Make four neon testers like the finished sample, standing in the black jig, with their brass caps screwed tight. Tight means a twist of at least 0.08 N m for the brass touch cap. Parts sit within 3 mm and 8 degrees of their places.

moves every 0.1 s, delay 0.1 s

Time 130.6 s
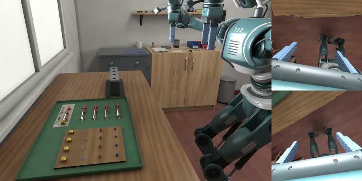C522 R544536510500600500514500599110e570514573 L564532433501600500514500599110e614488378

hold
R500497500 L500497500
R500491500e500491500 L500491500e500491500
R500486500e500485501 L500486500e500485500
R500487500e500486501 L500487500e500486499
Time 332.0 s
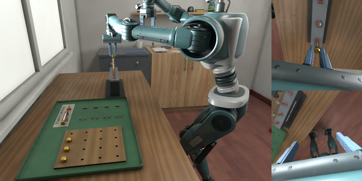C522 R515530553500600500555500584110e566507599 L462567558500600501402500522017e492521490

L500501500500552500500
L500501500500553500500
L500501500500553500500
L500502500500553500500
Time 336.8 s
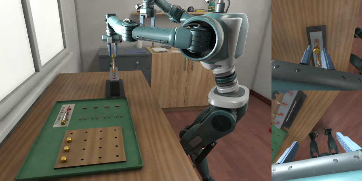C522 R515530553500600500555500584110e566508599 L462567558500600500600500498027e492522490

L500500500500490500500
hold
L500500500500500500484
hold
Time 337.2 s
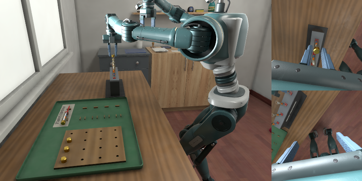C522 R515530553500600500555500584110e566508599 L462567558500600500600500507025e492522490

hold
hold
L500500500500504500500
L500500500500523500493
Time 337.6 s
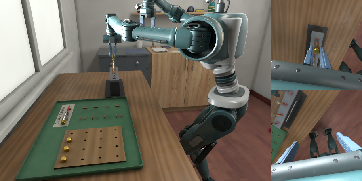C522 R515530553500600500555500584110e566508599 L462567558500600500600500505017e492522490

L501500500500543500500
L500500500500552500500
L500500499500553500500
L500500499500554500500
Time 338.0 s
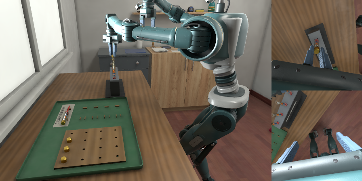C522 R515530553500600500555500584110e566508599 L462567558500600500578500437017e492522490

L500500499500553500500
L499501500500553501500
L499501500500554501500
L499501500500553500500
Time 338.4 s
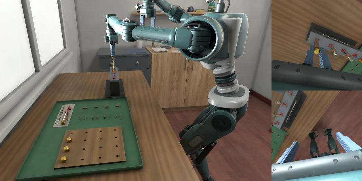C522 R515530553500600500555500584110e566508599 L462567558499600500508500400017e492522490

L499501500500553500500
L500501500500554501500
L500501500500553501500
L499501500500553500500
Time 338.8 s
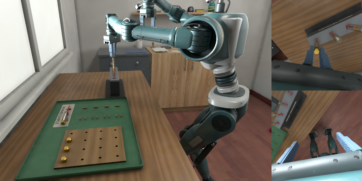C522 R515530553500600500555500584110e566508599 L462567558499600500433499426017e492522490

L499501500500553500500
L500501500500554500500
L500501501500554500500
L500501501500553500500
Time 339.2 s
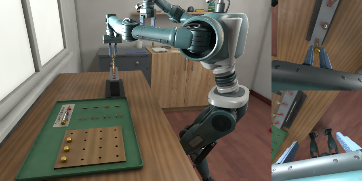C522 R515530553500600500555500584110e566508599 L462567558500600501400500497017e492521490

L500501500500554500500
L500501500500553500500
L500501501500553500500
L500501501500554500500
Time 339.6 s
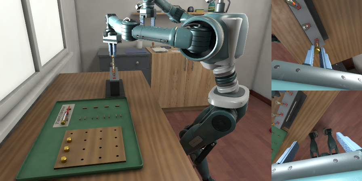C522 R515530553500600500555500584110e566508599 L462567558500600501429500571017e492521490

L500501500500554500500
L500501500500553500500
L500501500500553500500
L500501500500554500500
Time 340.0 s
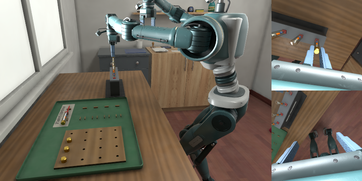C522 R515530553500600500555500584110e566508599 L462567558500600500503500600017e492521490

L500501500500554500500
L500501500500553499500
L500501500500549499500
L500501500500530500500
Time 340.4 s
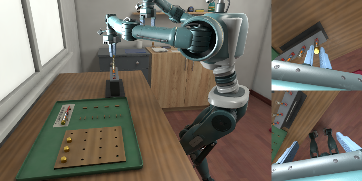C522 R515530553500600500555500584110e566508599 L462567558501600500574499568017e492521490

L500501500500511500500
hold
hold
L500501500500500500515
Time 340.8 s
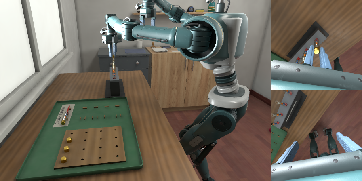C522 R515530553500600500555500584110e566508599 L462567557501600500580499560017e492521490

L500501500500500500510
hold
hold
L500499500500496500500
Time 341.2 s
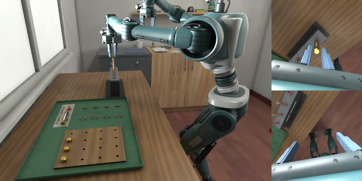C522 R515530553500600500555500584110e566508599 L462568557501600500580499560027e492521490

L500500500500477500500
L500500501500457500500
L500500500500448500500
L500500500500446500500
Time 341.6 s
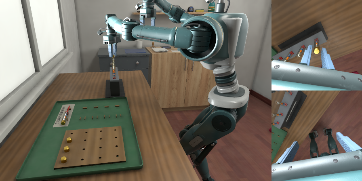C522 R515530553500600500555500584110e566508599 L462568558501600500537499593027e492521490

L500500500500447500500
L500500500500447500500
L501500500500447500500
L500499500500446500500
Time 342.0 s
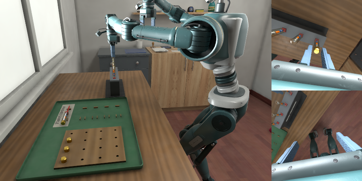C522 R515530553500600500555500584110e566508599 L462568558500600501458500591027e492521490

L500500500500447500500
L500500500500446500500
L500500500500447500500
L500500500500446500500
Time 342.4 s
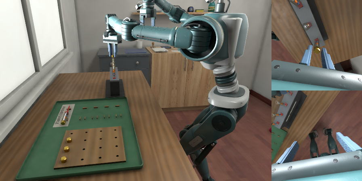C522 R515530553500600500555500584110e566508599 L462568558500600501405500531027e492521490

L500500500500447500500
L500500500500447500500e500504500
L500500500500447500500
L500501500500446500500
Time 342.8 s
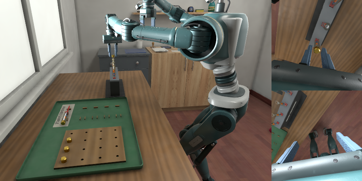C522 R515530553500600500555500584110e566507599 L462568558500600500412500453027e492522490

L500500500500447500500
L500500500500446500500
L500500500500446500500
L500500500500446500500
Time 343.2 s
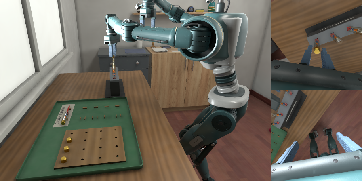C522 R515530553500600500555500584110e566507599 L462568558500600500474500403027e492522490

L500500500500447500500
L500500501499447500500
L500500501499447500500
L500500500500447500500
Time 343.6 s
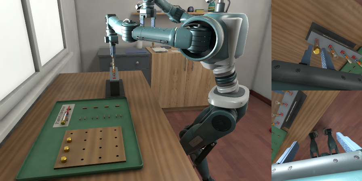C522 R515531553500600500555500584110e566507599 L462568558500600499552499415027e492522491

L500500499500447500500
L499500500500447500500
L500500501500446500500
L500500500500449500500
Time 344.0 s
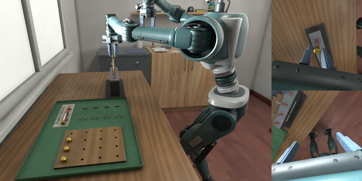C522 R515530553500600500555500584110e566507599 L461568558500600499598500479027e492523490

L500500499500469500500
hold
hold
L500500500500500500484
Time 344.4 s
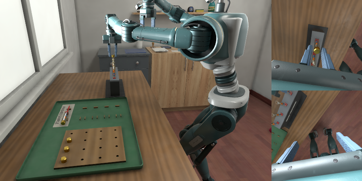C522 R515530553500600500555500584110e566507599 L462568558500600499600500507027e492523490

hold
hold
hold
L500500500500504500500
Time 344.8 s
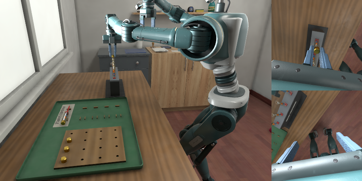C522 R515530553500600500555500584110e566507599 L462568558500600499600500507017e492523490

L500500500500523500493
L500500500500543500500
L500500500500551500500
L500500500500553500500
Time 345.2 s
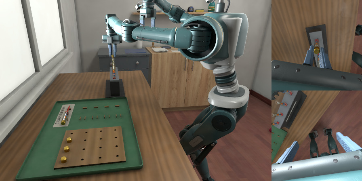C522 R515530553500600500555500584110e566507599 L461568558500600499589500455017e492523490

L500500500500554500500
L500500500500554500500
L500500500500553500500
L500500500500554501500
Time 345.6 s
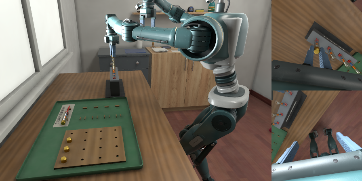C522 R515530553500600500555500584110e566507599 L461568558500600500528500404017e492522490

L500500501500554501500
L499500501500553500500
L500500501500553500500
L500501500500554500500
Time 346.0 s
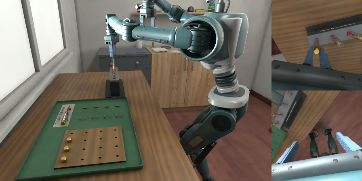C522 R515530553500600500555500584110e566507599 L462568558499600500450499413017e492522490

L500501500500554500500
L500501500501553500500
L500500500501554500500
L500500500500554500500
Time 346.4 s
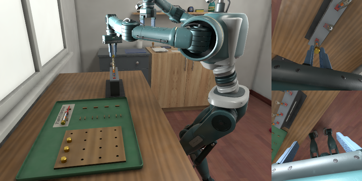C522 R515530553500600500555500584110e566507599 L462568558499600501403500477016e492522490

L500500500500554500500
L500500500500554500500
L500500500500554500500
L500500500500554500500
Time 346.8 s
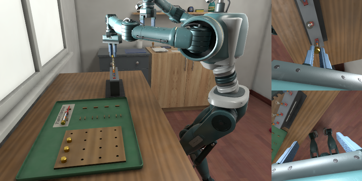C522 R515530553500600500555500584110e566507599 L462568558500600501417500556016e492522490

L500500500500553500500
L500500500500554500500
L500500500500554500500
L500500500500553500500
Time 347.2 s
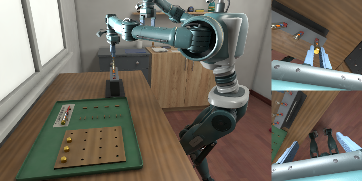C522 R515530553500600500555500584110e566507599 L462568558501600500483500599016e492521490

L500500500500553500500
L500500500500554500500
L500500501500553500500
L500500501500550500500
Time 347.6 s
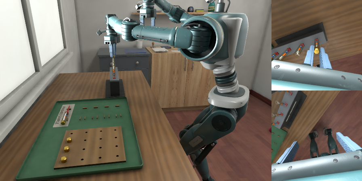C522 R515530553500600500555500584110e566507599 L462568558501600500560500580016e492521490

L500500501500531500500
L500500500501511500500
hold
hold
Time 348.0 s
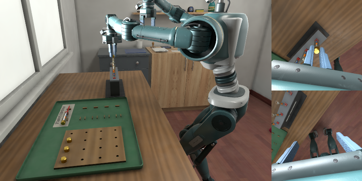C522 R515530553500600500555500584110e566507599 L462568558501600500580500560016e492521490

L501500501500500500515
L501500501500500500511
L500500500
hold
